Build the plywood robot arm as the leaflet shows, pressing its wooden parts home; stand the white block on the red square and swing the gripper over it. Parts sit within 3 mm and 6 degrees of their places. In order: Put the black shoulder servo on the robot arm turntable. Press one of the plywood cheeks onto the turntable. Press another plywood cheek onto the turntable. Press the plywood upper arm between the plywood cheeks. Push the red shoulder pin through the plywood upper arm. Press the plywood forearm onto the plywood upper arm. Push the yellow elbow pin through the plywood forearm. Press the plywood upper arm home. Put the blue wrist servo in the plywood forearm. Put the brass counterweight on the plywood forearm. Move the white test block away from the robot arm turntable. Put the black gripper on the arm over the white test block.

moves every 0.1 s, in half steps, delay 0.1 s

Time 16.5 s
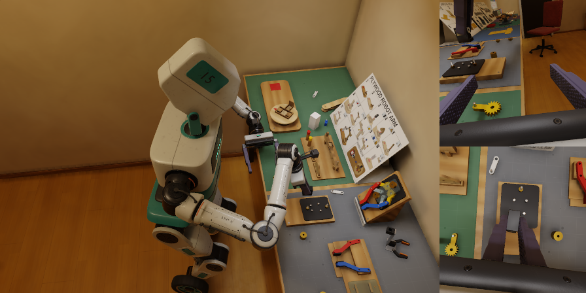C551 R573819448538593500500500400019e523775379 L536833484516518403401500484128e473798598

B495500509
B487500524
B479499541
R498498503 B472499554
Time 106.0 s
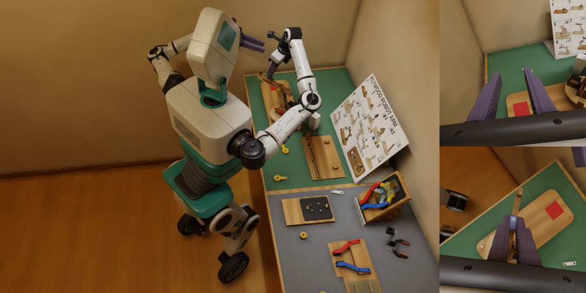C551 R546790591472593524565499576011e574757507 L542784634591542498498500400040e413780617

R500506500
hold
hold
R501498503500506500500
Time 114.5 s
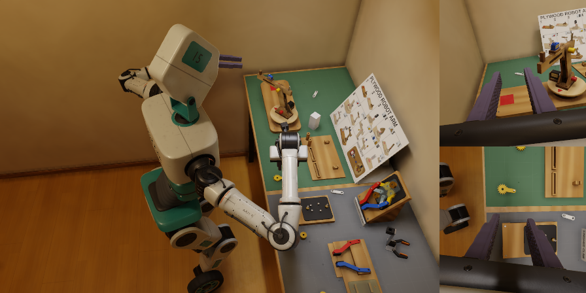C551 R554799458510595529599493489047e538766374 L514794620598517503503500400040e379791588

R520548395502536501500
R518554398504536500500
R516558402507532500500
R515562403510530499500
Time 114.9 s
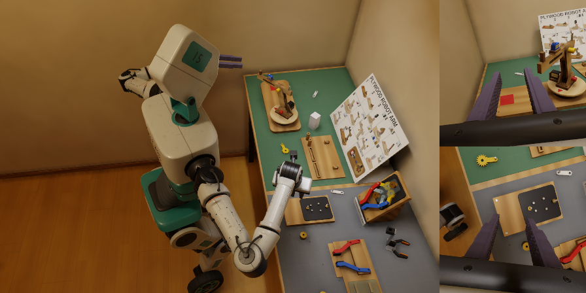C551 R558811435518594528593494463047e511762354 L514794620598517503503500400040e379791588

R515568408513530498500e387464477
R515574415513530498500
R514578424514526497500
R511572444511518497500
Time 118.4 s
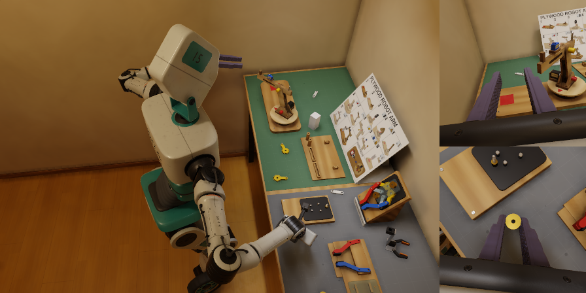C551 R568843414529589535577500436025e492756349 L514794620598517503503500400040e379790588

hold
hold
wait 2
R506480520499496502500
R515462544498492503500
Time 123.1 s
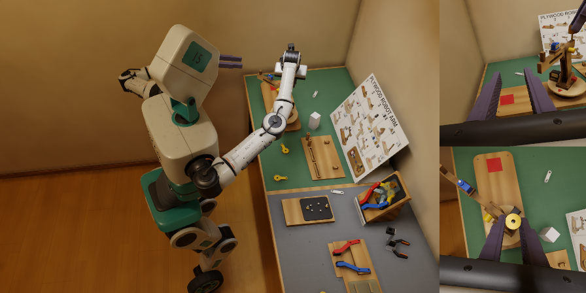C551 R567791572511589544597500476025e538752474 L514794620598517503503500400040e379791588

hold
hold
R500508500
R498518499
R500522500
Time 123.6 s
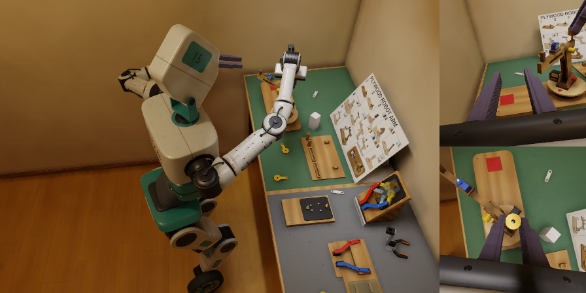C551 R568793572511589544597500476025e538753474 L514794620598517503503500400040e379791588

R500520500
R498516499
R500508500
hold
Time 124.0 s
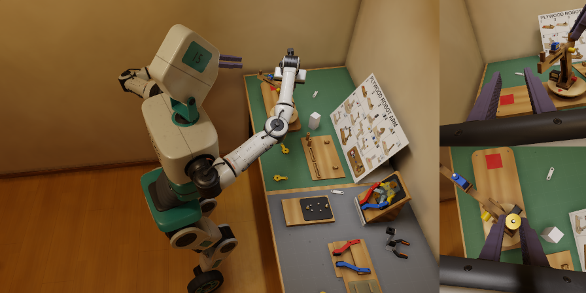C551 R567797572511589544597500476025e539755473 L514794620598517503503500400040e379791588

R500502500
hold
hold
R500502500500500500515
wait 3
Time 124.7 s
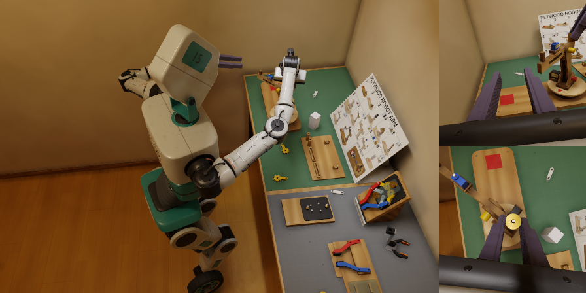C551 R567797572511589544597500476025e540756472 L514794620598517503503500400040e379791588

hold
hold
R499492497 L503512488496504502500
R497478489 L511534467490510505500
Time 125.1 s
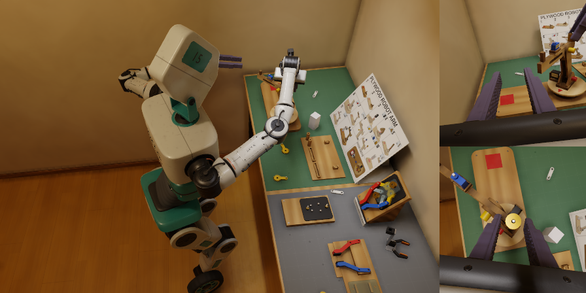C551 R567797572511589544597500476040e540756473 L514794620598517503504500400040e379791588

R495462474502496501500 L518556445483516508500
R491448454502492504500 L520578426475520513500
R486464432506482509500 L519590413473524516500
R479504412513468513500 L515592408472526518500
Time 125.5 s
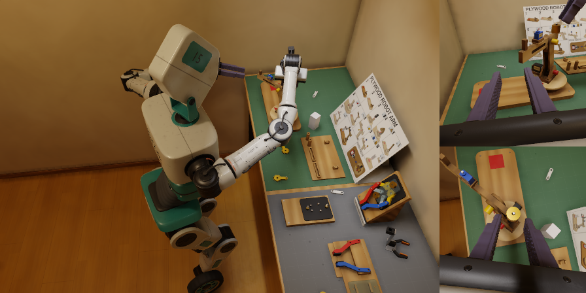C551 R566789566509589545598501479040e544753466 L518806608597523490493487401040e382792590

R477536401521460515500 L515590408472524523517
R472546400528456515500 L514586410473522528500
R471544407529458513500 L509568421477518530500
R472540417529464511500 L507546439482512529500
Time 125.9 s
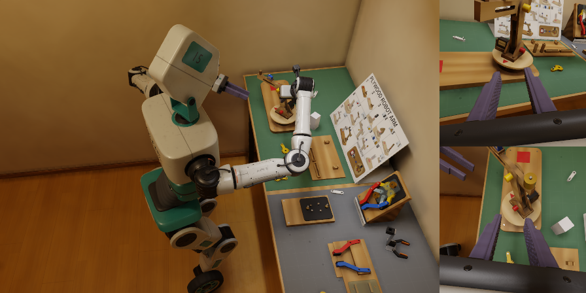C551 R561794546487580558599511507040e555768439 L522826588588534467479464409040e389790597

R472536424530468509500 L510532450487508529500
R469538422534470507500 L512516458489504529500e546468528
R464540414539470505500 L514502466491500530500e539492517
R466536422538474503500 L516490470495498530500
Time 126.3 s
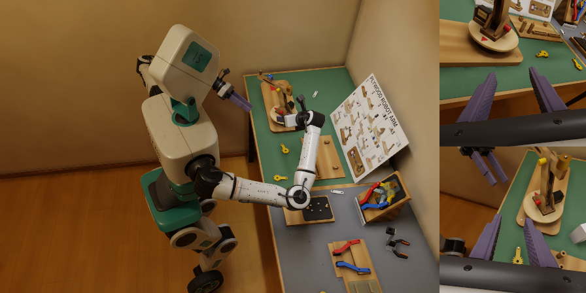C551 R555802528467564570593511534040e553786415 L524833576577547456483449415057e400781605

R471530437534480502500 L519478477497494531500
R479520459525486501500 L525468483501488533500
R488512474514492500500 L536458484505482534500
R496506488507496500500 L552454485511476535500
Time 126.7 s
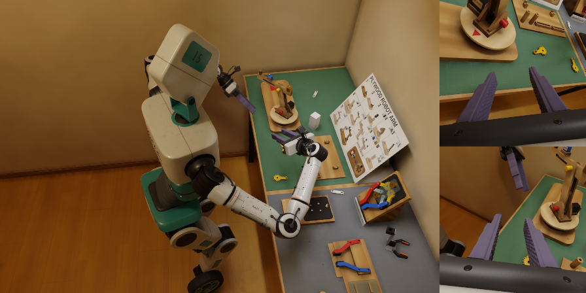C551 R549808514455545578587501549040e544798398 L528829570565563458500445416057e410785607

L567454483518472535500
L586460478526466530500
L598468474532464524500
L606478469537464516500
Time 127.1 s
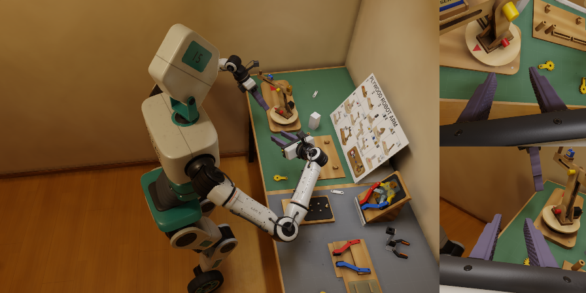C551 R548809512454542578586499551040e542800397 L543820566553583481530460413057e443793606

L608488466539466505500
L610500462537470497500
L610510462536472492500
L609524469533476488500e590468408
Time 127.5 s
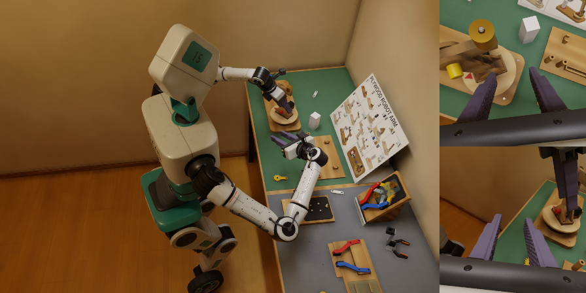C551 R548809512454542578586500551040e542800397 L567816559547586517554487417057e480787589

L607538479529480487500e570466414
L589546496519488488500e547482432
L563548508510494492500e525496456
L538540514503498495500e510500480
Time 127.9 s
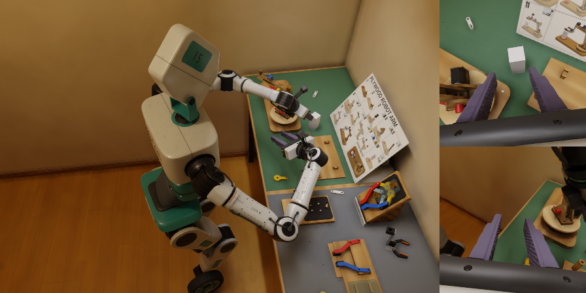C551 R548809512454542578586500551040e542800397 L589823554549576543566500425057e497780570

L519530512e502500497
L507518507e497500505
L502508504
hold
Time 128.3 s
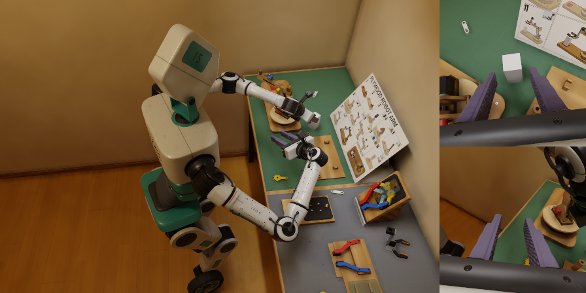C551 R548809512454542578586500551040e542800397 L595829556550574545567500426057e498779567

hold
hold
hold
L511516509
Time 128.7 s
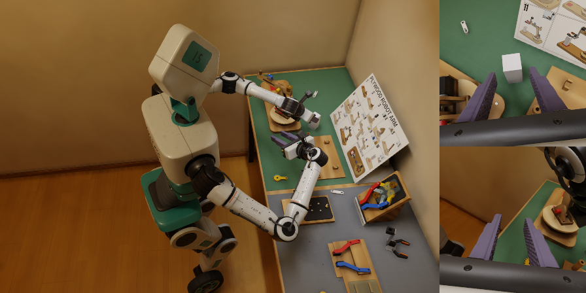C551 R548809512454542578586500551040e542800397 L595829557550574545567500426057e498780567

L522532518
L524538522500502500500
L522534521
L517524515
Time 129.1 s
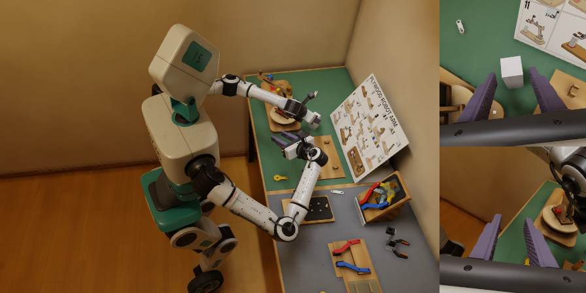C551 R548809512454542578586500551040e542800397 L599836561550575544567500425057e499782565

L510514506
L505508503
hold
hold
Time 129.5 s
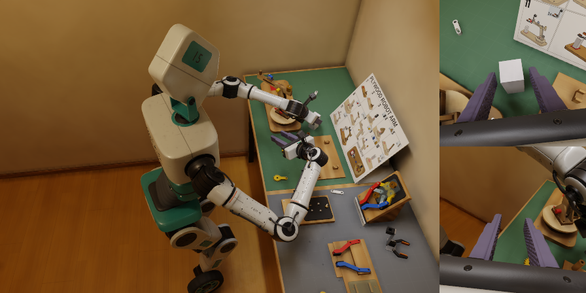C551 R548809512454542578586500551040e542800397 L601839562550574544566500425057e499783563

L500500500500500500460
L500500500500500500460
L500500500500500500460
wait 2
L500500500500500500460
L500498500
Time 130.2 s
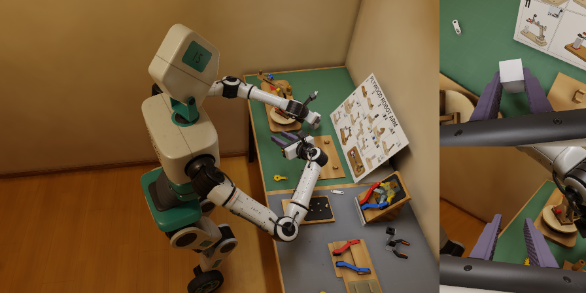C551 R548809512454542578586500551040e542800397 L601839562550574544566500425035e499783563

L500490500
L500478500
L500470500
L500466500
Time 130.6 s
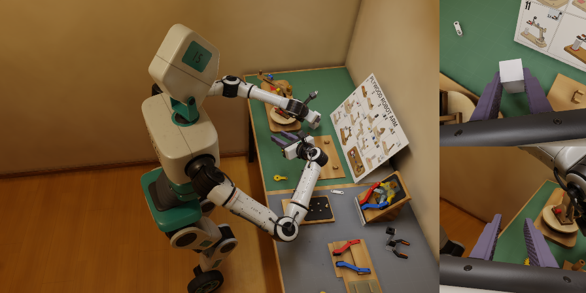C551 R548809512454542578586500551040e542800397 L601836562550574544566500425035e499782563

L500470500
L500480500
L500490500
hold
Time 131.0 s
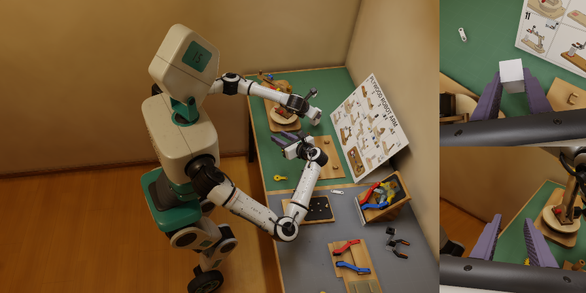C551 R548809512454542578586500551040e542800397 L601830562550574544566500425035e499779564

hold
L505470503498502499500
L512440507494504499500
L522416518488506497500
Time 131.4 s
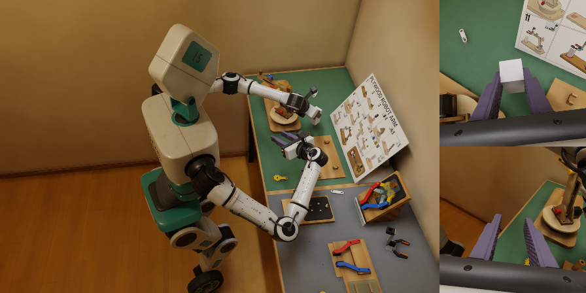C551 R548809512454542578586500551040e542800397 L602827562551574544566499425035e499778565

L532404532482510496500
L531408552480514495500
L524422571483514494500
L511442592489512495500
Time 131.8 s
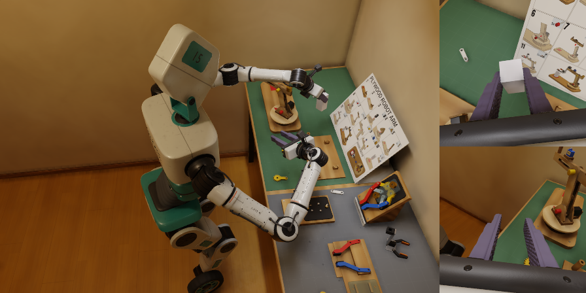C551 R548809512454542578586500551040e542800397 L607808569555578530560488421035e499768569

L500462603493512496500
L488480610495512497500
L479490614498510499500
L470498613501510498500
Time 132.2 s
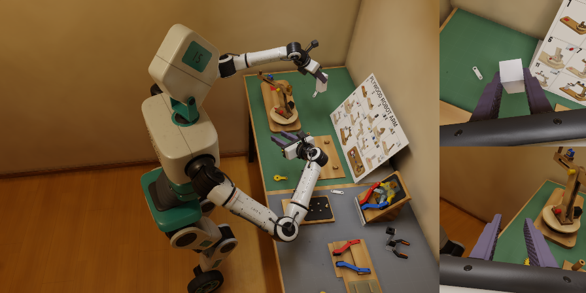C551 R548809512454542578586500551040e542800397 L608799592560578519552481417035e494763577

L461506608504510498500
L448516602506512499500
L438522593506516499500
L425534579507518500500
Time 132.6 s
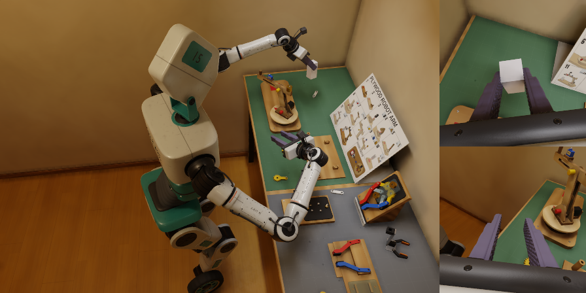C551 R548809512454542578586500551040e542800397 L599800616562577516544482412035e486765588

L418544564510522499500
L412556547512526500500
L408564530513526501500
L408570519514526500500
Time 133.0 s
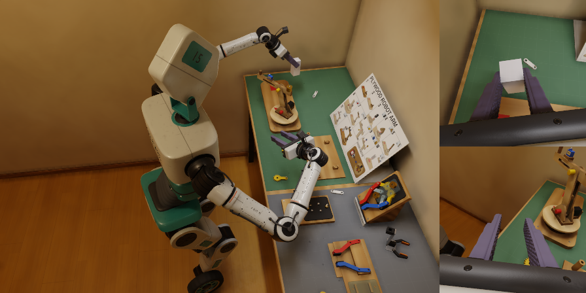C551 R548809512454542578586500551040e542800397 L581809630565575511529489405035e467774602

L414574513514526500500
L436568508510520499500
L460558504504512500500
L480546502502506501500
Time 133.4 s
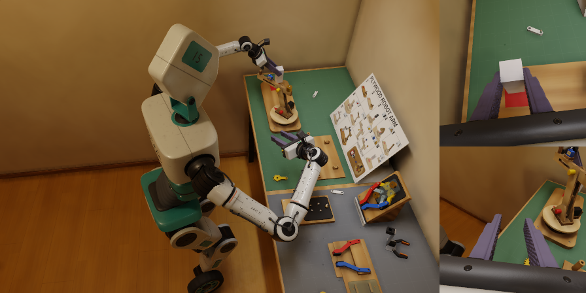C551 R548809512454542578586500551040e542800397 L563824634567574508512500401035e446782609

L493534500502502501500
L497522501
L500510500
L500504500
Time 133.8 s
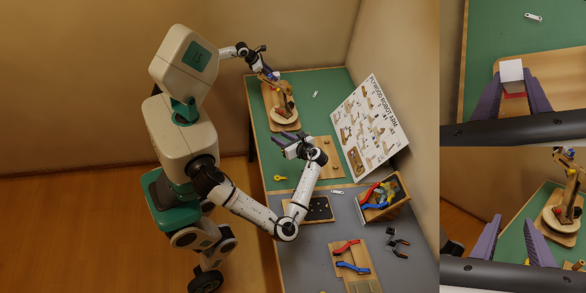C551 R548809512454542578586500551040e542800397 L560832634567574507509501400035e443785608

hold
hold
hold
L502502501
L502506501497500501500
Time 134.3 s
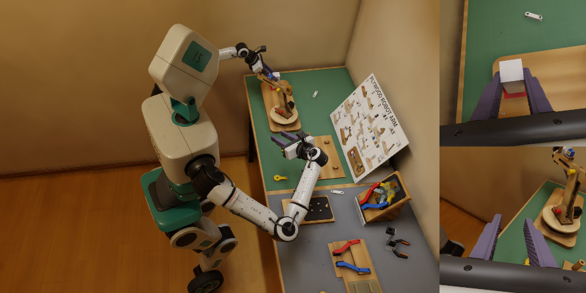C551 R548809512454542578586500551040e542800397 L560833634567574507509501400035e443785608

L502508501
L500506500
hold
L500502500
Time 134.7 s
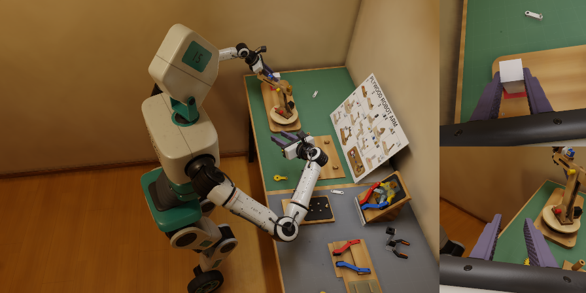C551 R548809512454542578586500551040e542800397 L560834634567574506509500400035e444785608

hold
L500502500
L500502500500500500515
hold
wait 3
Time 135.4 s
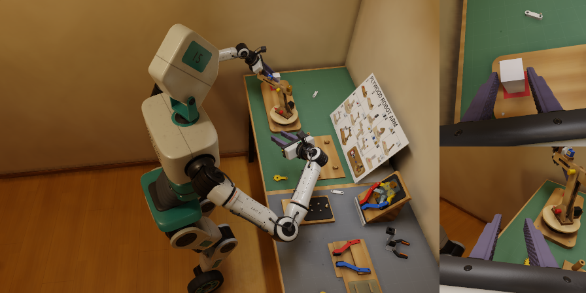C551 R548809512454542578586500551040e542800397 L560834634567574506509500400050e443785608

hold
R504500498497502501500 L498498499
R528498489492512502500 L489488498
R557494476483526504500 L477474500
R588490460475542506500 L460454496
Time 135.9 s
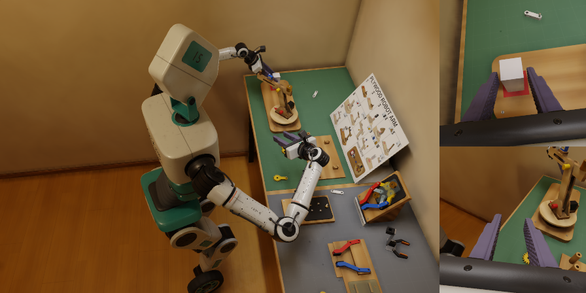C551 R553809511459545579589503545040e543798396 L559833634567574506509500400050e442785608

R606490446471554505500 L444438491
R611490435470558507500 L432428484
R608490428470560510500 L426424475
R604492423471560513500 L425424470
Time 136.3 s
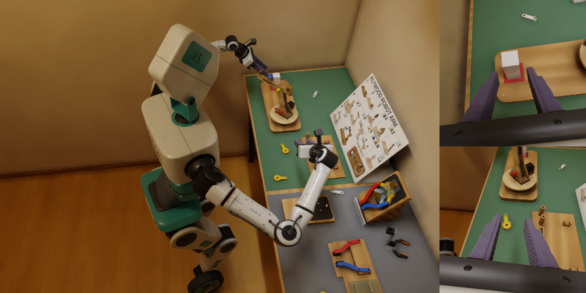C551 R576806498488561578599514504040e543788387 L546819631567574506509500400050e430779611

R599492420474560512500 L424424467
R595494415475562513500 L425424465
R589496409477562514500 L428424465
R585496404480562513500 L439434469
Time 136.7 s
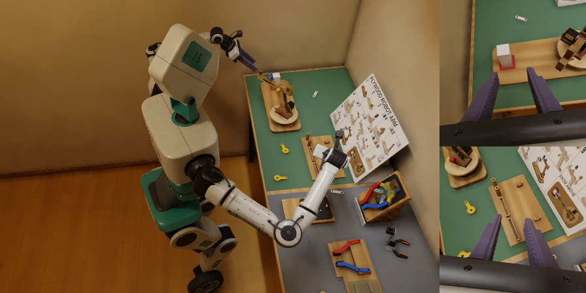C551 R597805480515576563588520456040e542779382 L529802624567574507509500400050e413770611

R581498400481564512500 L452450475
R577502399483564513500 L468466483
R571504396483564513500 L482480491
R567508396484564511500 L493492496
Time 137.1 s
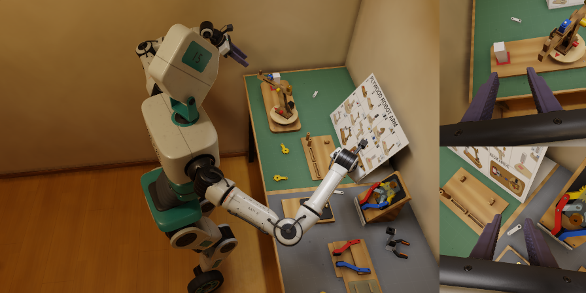C551 R615805457532586541554519418040e543774381 L520792619567574506509500400050e403764608

R564510394485564509500 L498498499
R560516391485566509500
R556520391486566508500
R554526390484564507500
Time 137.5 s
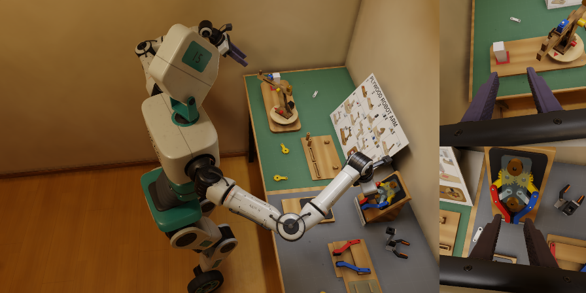C551 R629807433538592513506511401040e545771384 L519791619567574506509500400050e403764608

R551530391485562505500
R540534412489550503500
R530532436490534501500
R519526462494520499500
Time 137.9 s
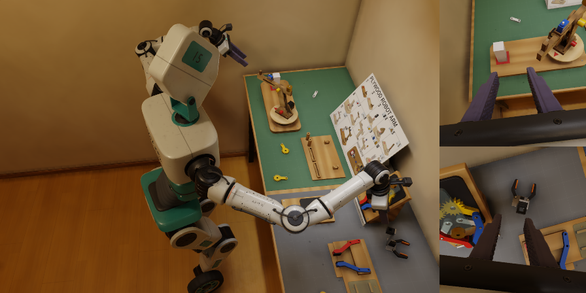C551 R639814412535593489465502406040e548770390 L519791619567574506509500400050e403764608

R512520484497508498500
R504512493
R502504501
hold
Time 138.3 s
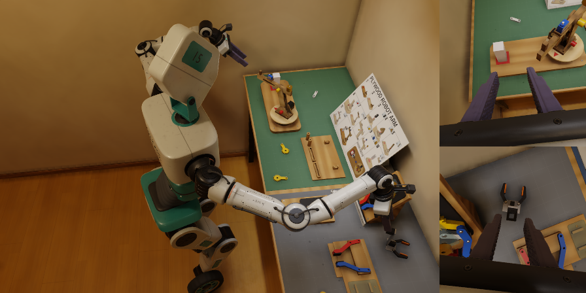C551 R641817408534593485459500409040e549771393 L519791619567574506509500400050e403764608

R501500503500500500500
hold
R501504498
R508520495
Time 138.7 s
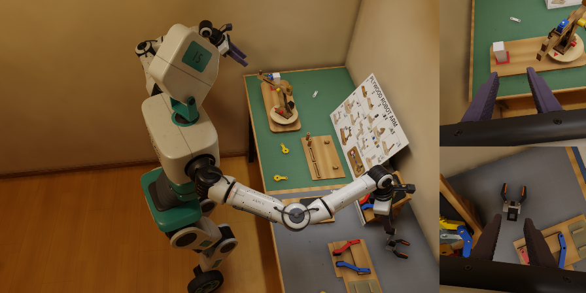C551 R641817408534593484459500409040e549771393 L519791619567574506509500400050e403764608

R513538494
R518546494
R516544493
R510530495
